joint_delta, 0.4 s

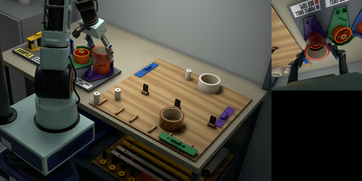R joints -37 22 -7 116 -20 26 48, 497 223 118, 37 0 -93, 0 100 0, 92. Torso joints 353. Base. Camera -630 -768 954, 67 47 -57, 61 -79 7

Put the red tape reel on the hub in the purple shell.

R489525489508489467518490 B500500500
